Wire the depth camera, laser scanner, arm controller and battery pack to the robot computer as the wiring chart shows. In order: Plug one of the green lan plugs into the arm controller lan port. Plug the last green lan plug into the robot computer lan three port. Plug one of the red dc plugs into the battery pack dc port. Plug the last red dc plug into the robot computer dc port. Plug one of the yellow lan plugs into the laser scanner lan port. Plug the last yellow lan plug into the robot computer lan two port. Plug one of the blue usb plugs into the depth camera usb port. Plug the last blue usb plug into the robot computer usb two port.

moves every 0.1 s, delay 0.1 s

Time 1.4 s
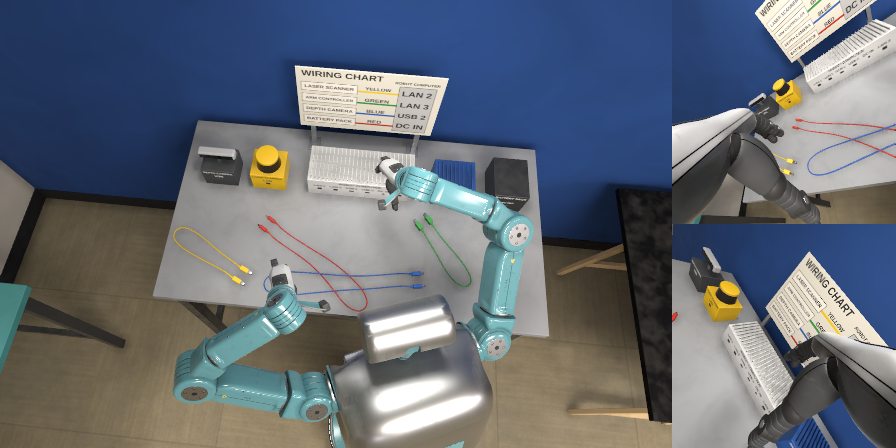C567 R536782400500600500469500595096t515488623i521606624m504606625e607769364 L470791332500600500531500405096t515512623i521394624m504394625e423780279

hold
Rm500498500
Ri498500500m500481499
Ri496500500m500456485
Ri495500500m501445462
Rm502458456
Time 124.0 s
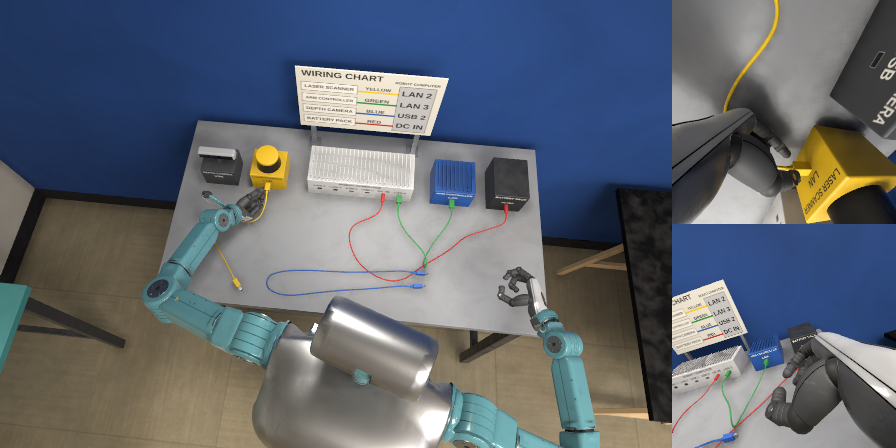C567 R613812343426550544549496587008t518530606i518564608m507543574e634793228 L441846427561509578499401513013t514473624i515433625m507456565e395793326

L494491495506528517500i500502500m500500504
L495489494508529517500m500500502
L497489491510528516500m500500502
L498488490511528515500m500500502
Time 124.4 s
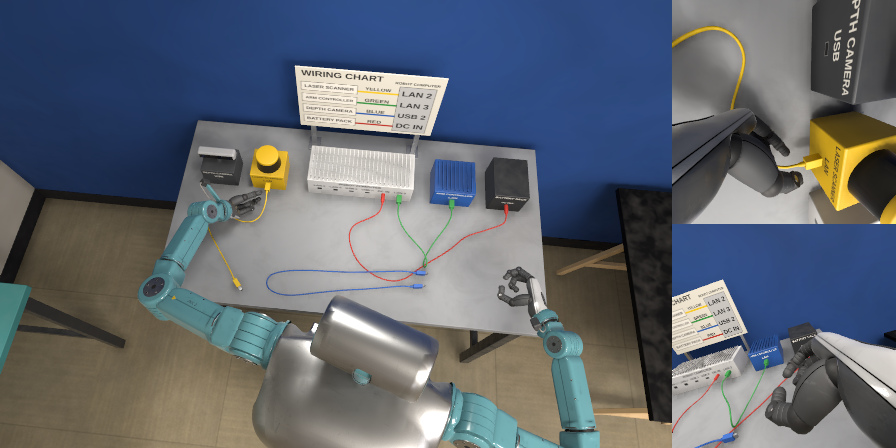C567 R613812343426550544549496587008t518530606i518564608m507543574e634793228 L439843423582520553524403500015t515474624i515432625m507456571e394790327

L499487488513528514500m499500502
L500487486514528512500m499500502
L501488482515529511500
L503488480516529509500m500500501
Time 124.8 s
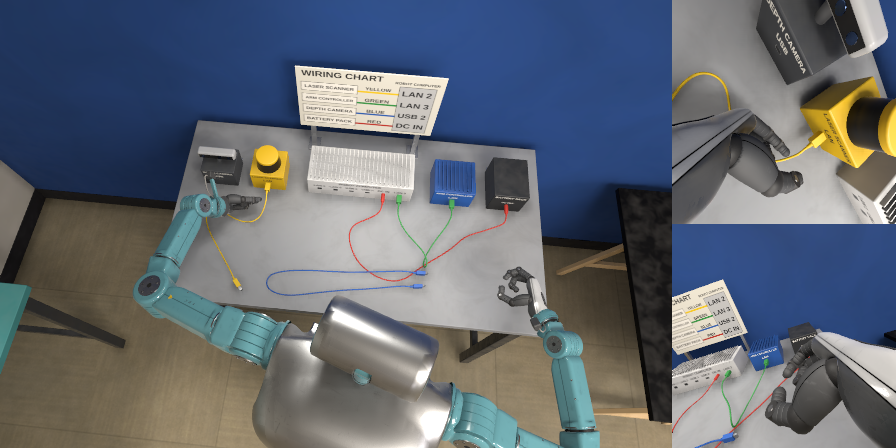C567 R613812343426550544549496587008t518530606i518564608m507543574e634793228 L438838416592532522537412470015t515474624i515432625m506457573e392786327

L504488477517528508500
L505489474518528506500
L505490472518528504500
L506491470519529502500
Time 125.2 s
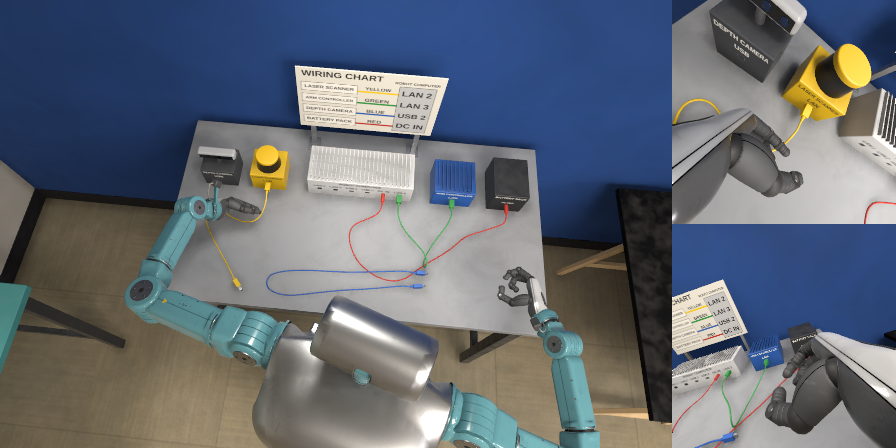C567 R613812343426550544549496587008t518530606i518564608m507543574e634793228 L440834406591541493528428437015t515474624i515432625m506457574e389783322

L506492468519529500500
L507493466519528499500
L508494465518528497500
L508495465518529495500e504517486
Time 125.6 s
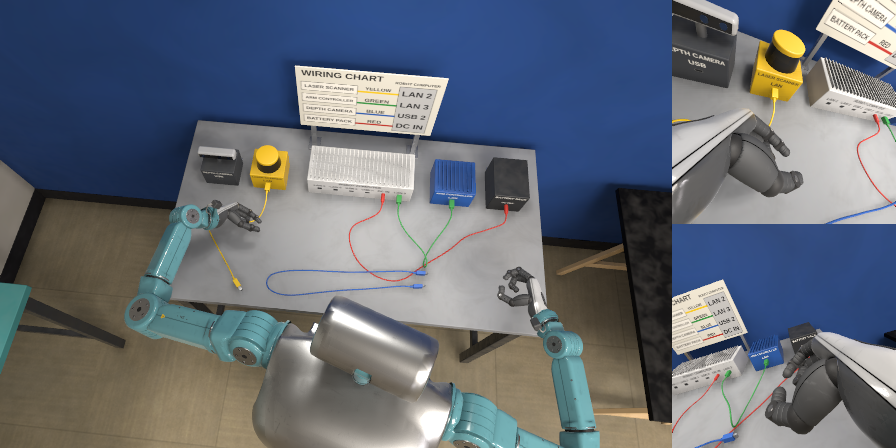C567 R613812343426550544549496587008t518530606i518564608m507543574e634793228 L442831392582548470498449414015t515474624i515432625m506457574e389790313

L508496466517529492500e505516489
L508497466516529491500e507516493
L508497468516528489500e508515498
L507498471515528488500
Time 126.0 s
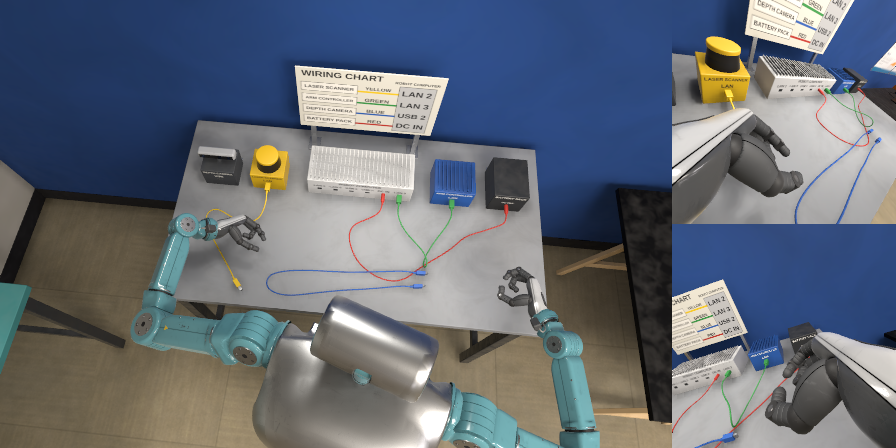C567 R613812343426550544549496587008t518530606i518564608m507543574e634793228 L445829376571551451458474413015t515474624i515432625m506457574e391798308

L506498477512525488500
L504498482509521489500
L503499487506515492500
L502499490503510495500
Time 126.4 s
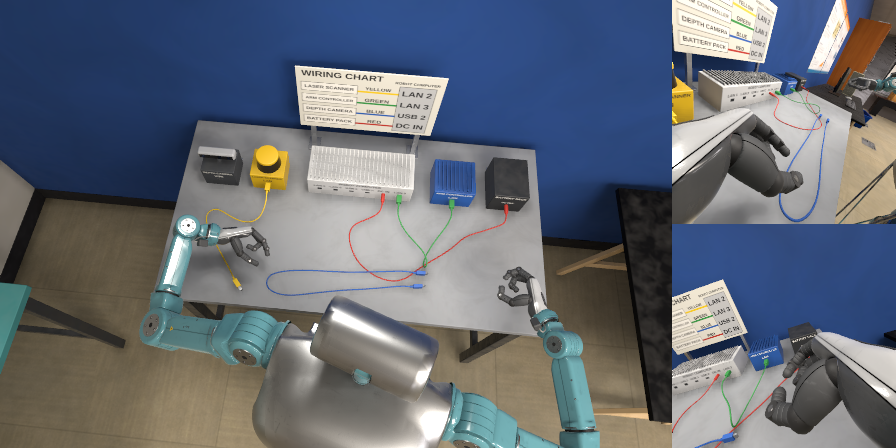C567 R613812343426550544549496587008t518530606i518564608m507543574e634793228 L447828366559551437428498431015t515474624i515432625m506457574e394802310

L501499494501505498500
hold
hold
hold
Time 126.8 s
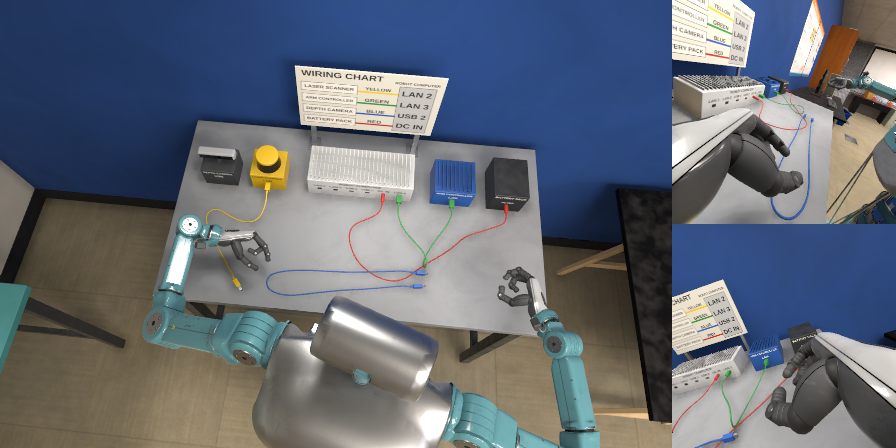C567 R613812343426550544549496587008t518530606i518564608m507543574e634793228 L447828363555550434422504438015t515474624i515432625m506457574e395803310

B499504500
B496516500
B493531499
B490544498
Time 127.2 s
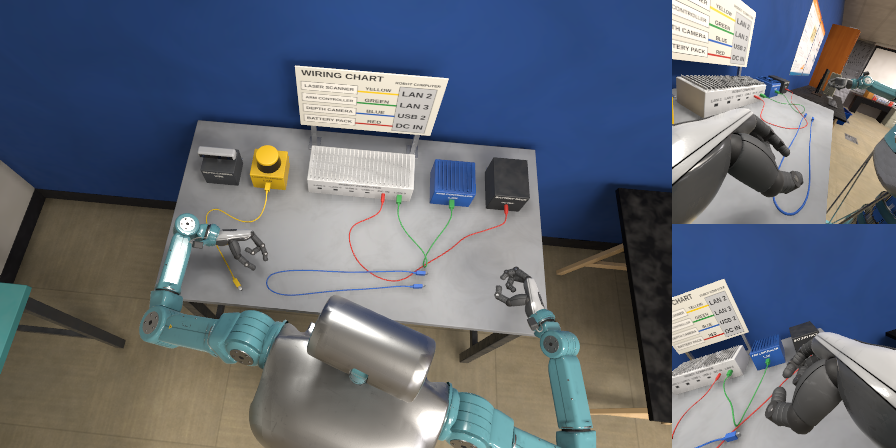C567 R609812344425550544549496587008t518530606i518564608m507543574e631793229 L444827363555550434422503438015t515474624i515432625m506457574e392803311

B488550498
B488549499
B490540499
B494527499
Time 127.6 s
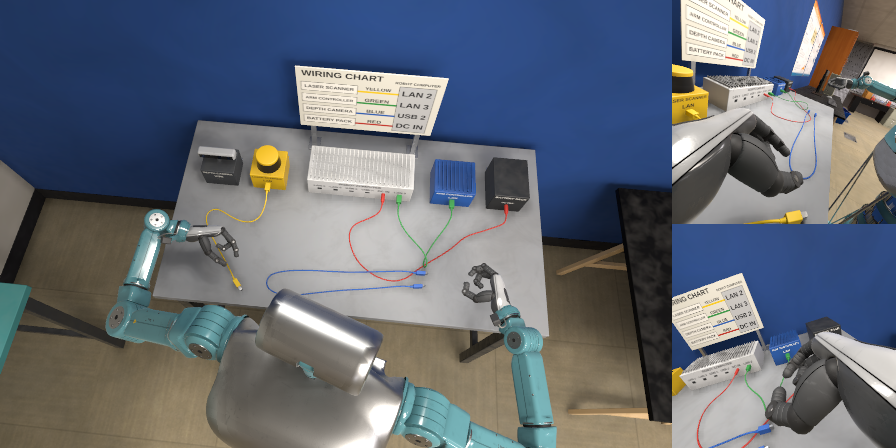C567 R587812346426550544549496587008t518530606i518564608m507543574e611793231 L422828366555550433422504438015t515474624i515432625m506457574e372803314

B498511500
hold
hold
hold
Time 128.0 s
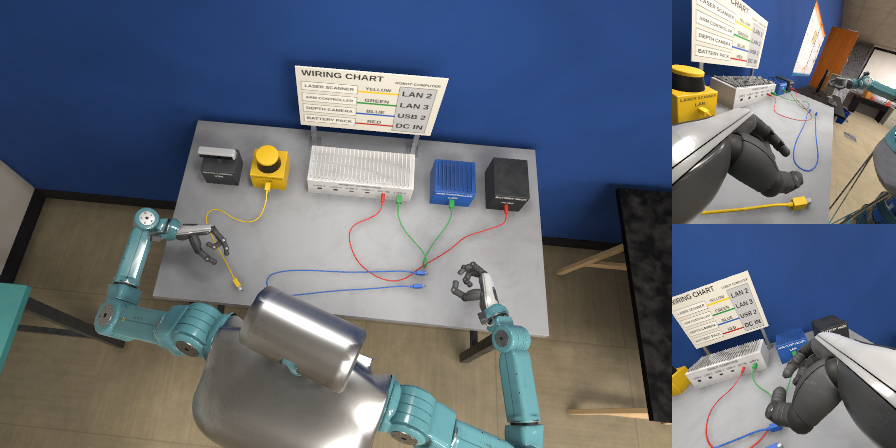C567 R583812347426550544549496587008t518530606i518564608m507543574e603793232 L418828367555550433422503438015t515474624i515432625m506457574e365803315

hold
hold
hold
L500506500
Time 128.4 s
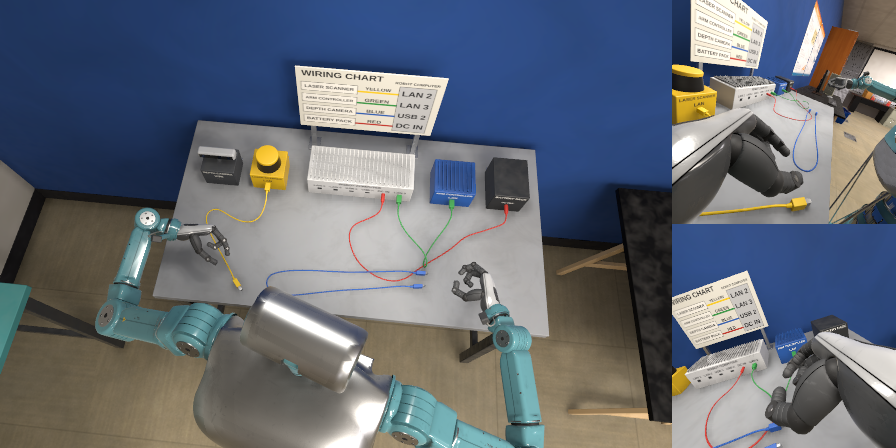C567 R583812347426550544549496587008t518530606i518564608m507543574e604793232 L418828367555550433422503438015t515474624i515432625m506457574e365803315

L500513500
L500521499
L500527499
L500529499
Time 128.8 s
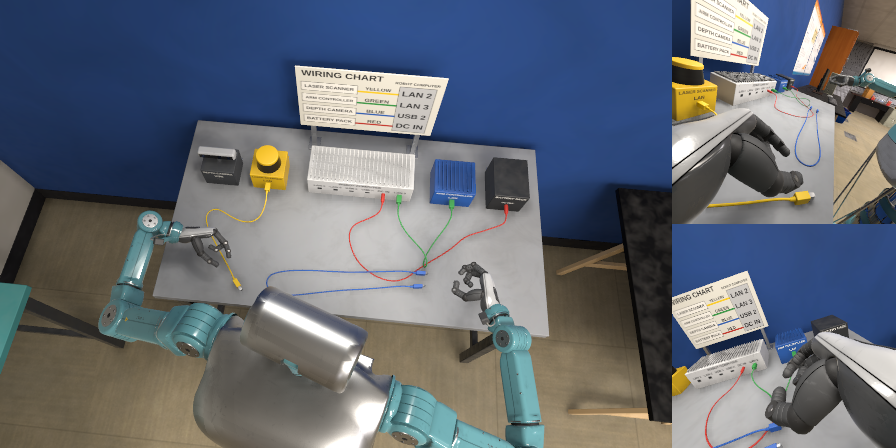C567 R583812347426550544549496587008t518530606i518564608m507543574e604793232 L417834367555550433422504438015t515474624i515432625m506457574e366805315

L500526500
L500520500
L500513500
L500507499
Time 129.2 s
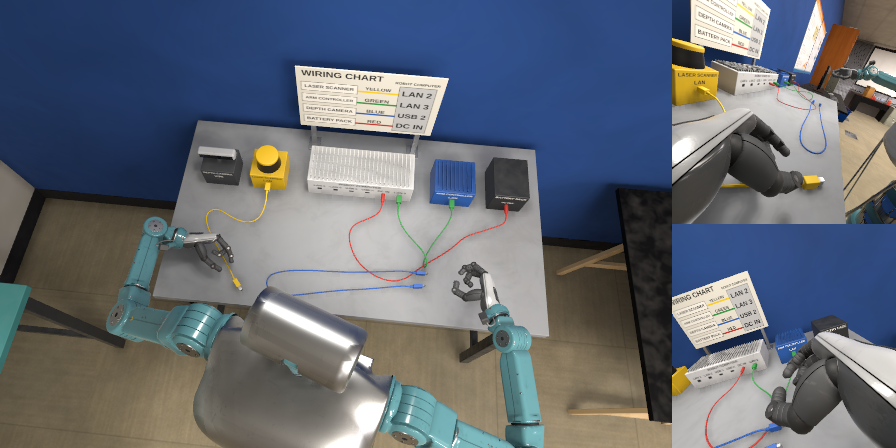C567 R583812347426550544549496587008t518530606i518564608m507543574e604793232 L417844367555550433422504438015t515474624i515432625m506457574e369809316

hold
hold
hold
L505503494
L510507486
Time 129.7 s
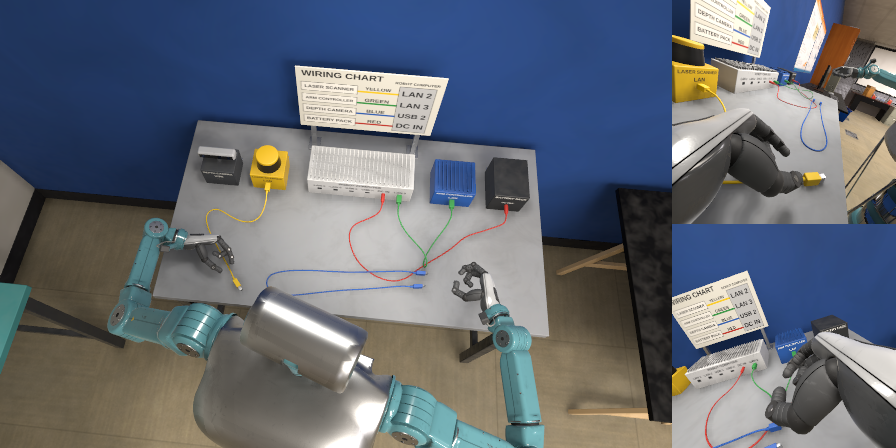C567 R583812347426550544549496587008t518530606i518564608m507543574e604793232 L417845366555550433422504438015t515474624i515432625m506457574e370809316

L512511481
L512513481
L510514485
L508513489500501500500
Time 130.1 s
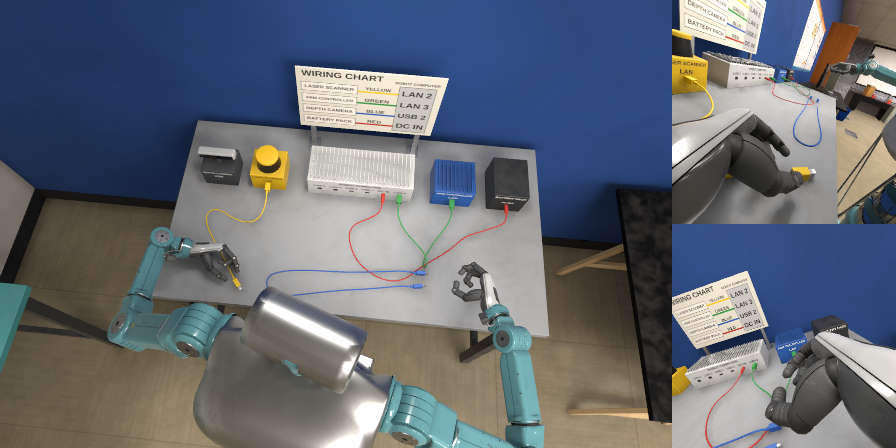C567 R583812347426550544549496587008t518530606i518564608m507543574e604793232 L422849360555550433422503438015t515474624i515432625m506457574e370811310

L505511493
L503508496
L501505499
hold
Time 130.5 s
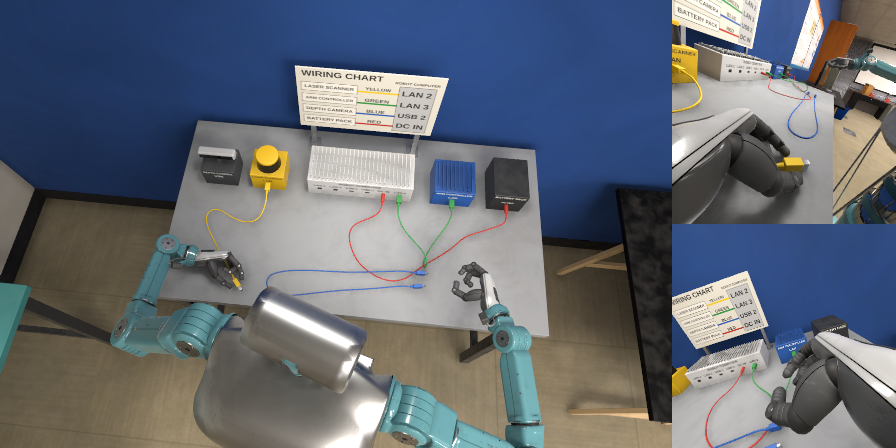C567 R583812347426550544549496587008t518530606i518564608m507543574e604793232 L424854356554550433421503439015t515474624i515432625m506457574e372813308

hold
hold
Lt499495500i500505500
hold
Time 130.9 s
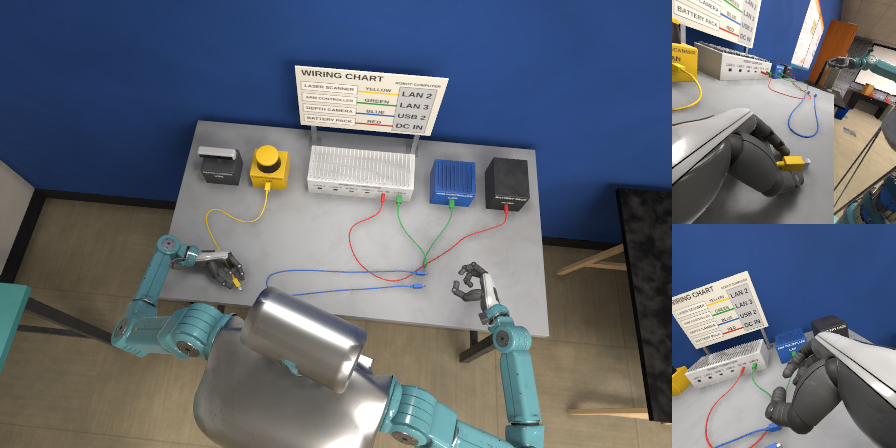C567 R583812347426550544549496587008t518530606i518564608m507543574e604793232 L424854356554550433421503439015t516474624i515432625m506457574e372814308

Lt499495500i500505500
Lt499495500i500505500
Lt499495500i500505500
Lt499495500i501505500
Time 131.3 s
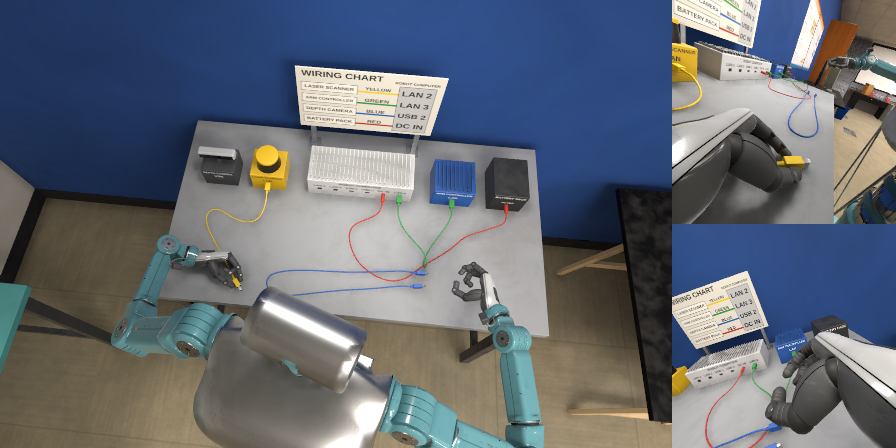C567 R583812347426550544549496587008t518530606i518564608m507543574e604793232 L424854356554550433421503439005t516468625i515439626m506457574e372814308

Lt499495500i501506500
Lt499495499i501505499
Lt500489497i502511497m500500498
Lt500485495i502515495m500500497
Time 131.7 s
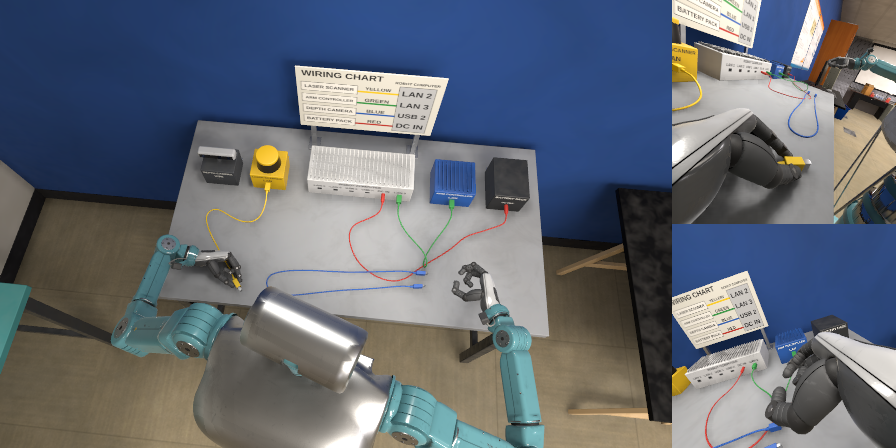C567 R583812347426550544549496587008t518530606i518564608m507543574e604793232 L424854356554550433421503439002t516466625i516441626m506457574e372814308

Lt500490497i501510497m500500497
Lt500491497i501509497m500500497
L500498500m500500497
L500495500m500500497
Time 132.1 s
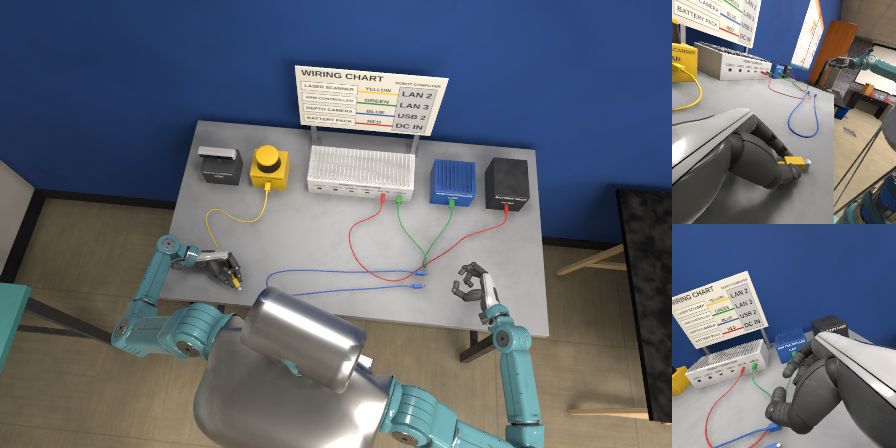C567 R583812347426550544549496587008t518530606i518564608m507543574e604793232 L424854356554550433421503439002t516466625i516442626m506456570e372814308

L500489500t500491498m500500497
L500483500
L500479500m500500497
L500479500e492490498
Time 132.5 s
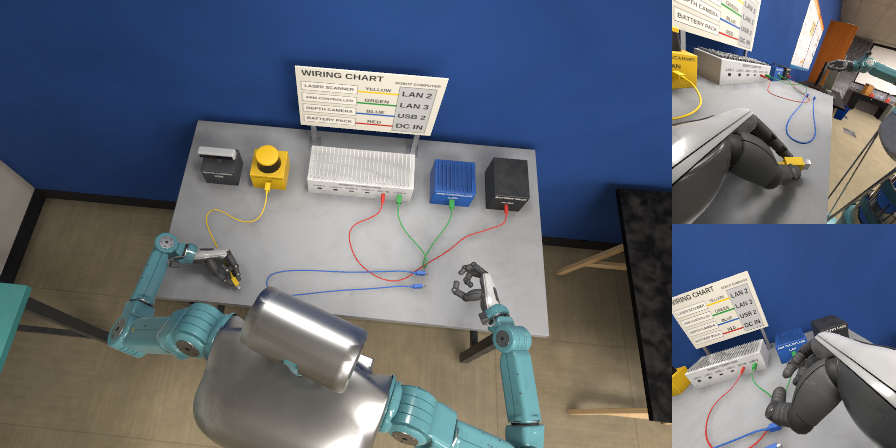C567 R583812347426550544549496587008t518530606i518564608m507543574e604793232 L424849356554550433421503439002t516466625i516442626m506456567e370812307

L500483500
L500488500
L500493500499500499500
hold
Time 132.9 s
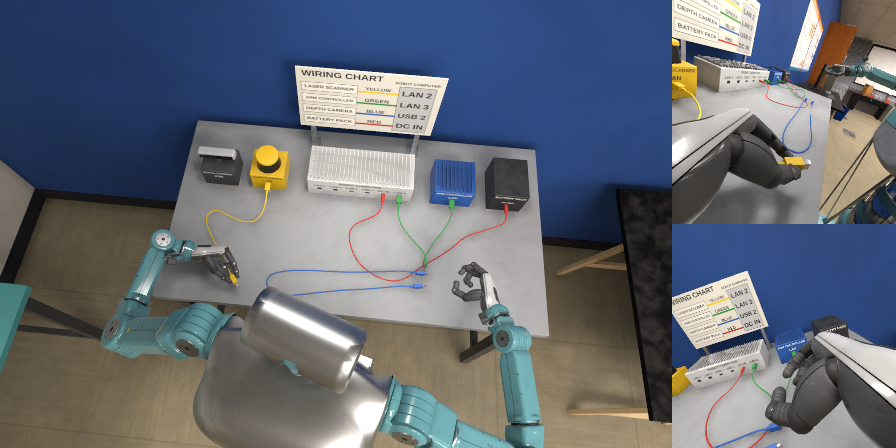C567 R583812347426550544549496587008t518530606i518564608m507543574e603793232 L424842356554550433421503439002t516466625i516442626m506456565e368809306

hold
hold
L501498502498496503500t501489497i502510497m500499499
L502495504496490506500t501488497m500499498
L504492508493485508500
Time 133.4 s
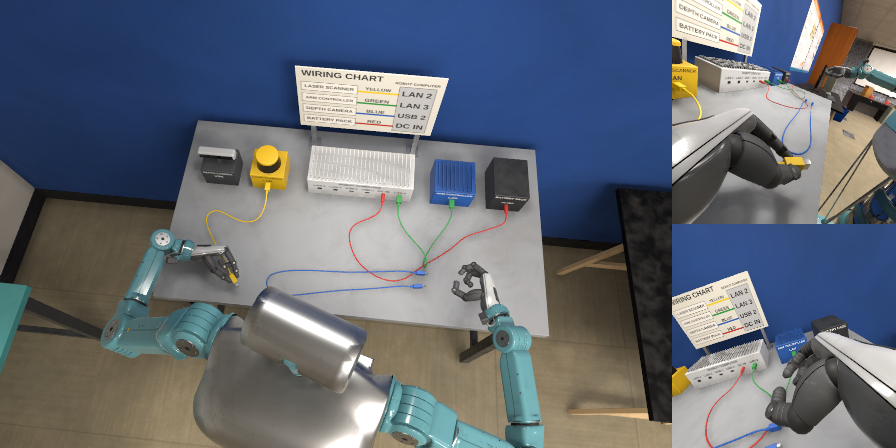C567 R583812347426550544549496587008t518530606i518564608m507543574e603793232 L425842357555550433422502437002t516466625i516442626m506456565e368809306

L507490511491480510500
L509489516488476511500t501488496i501512496m500500499
L511489520486474511500t501486495i501514495
L513490524484473510500t501484494i502516494
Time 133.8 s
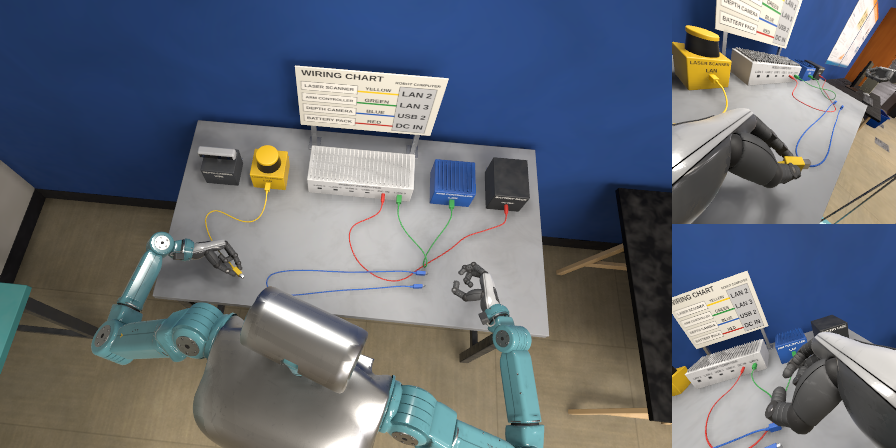C567 R583812347426550544549496587008t518530606i518564608m507543574e603793232 L428838362565550443443483420002t516465625i516441626m506455563e364804301

L515492526482473509500t501483494i503518494
L517493527481473507500t502481493i504519492
L517494529481473505500t502479493i504521492
L518496530481472503500
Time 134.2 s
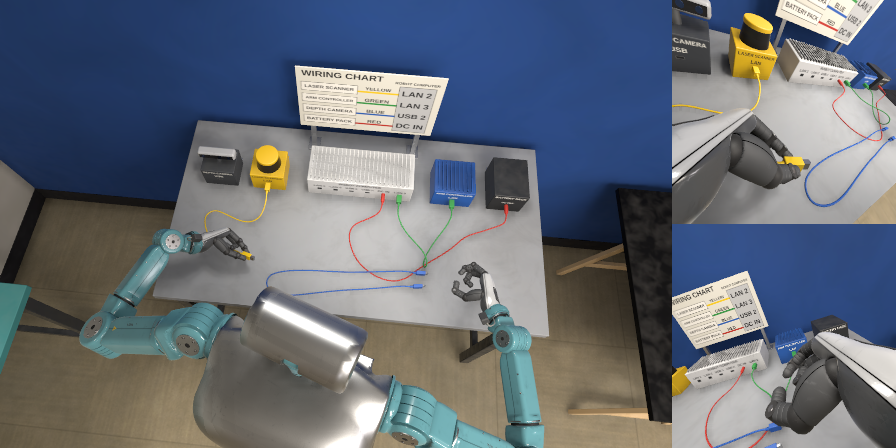C567 R583812347426550544549496587008t518530606i518564608m507543574e603793232 L434834373578547458480456413001t516465625i516442626m506455563e360797306

L519497531481472501500e496477535
L519498531481472499500t504480492e500477538
L519499532481472498500t504480492i498521491e505486536
L518500532481472496500e512503530
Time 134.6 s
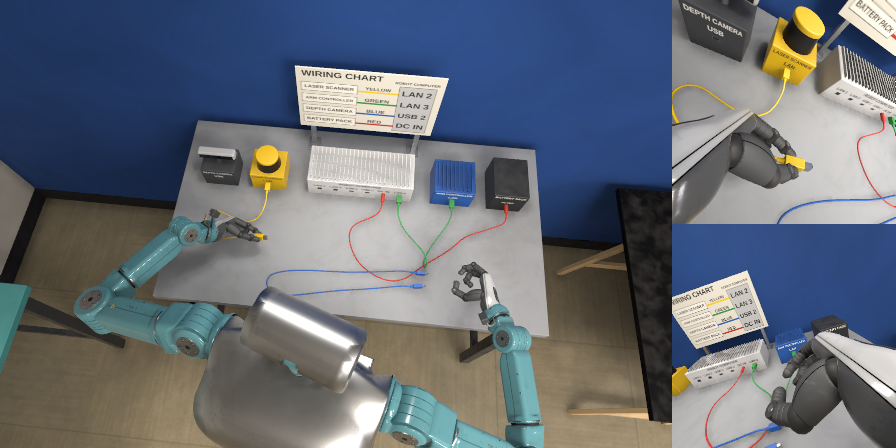C567 R583812347426550544549496587008t518530606i518564608m507543574e604793232 L443832386589540479513433427000t513464625i522443627m506455563e359788320

L517501531481472494500e517521522
L518501529482473492500
L518503528483473490500
L518503527484472489500
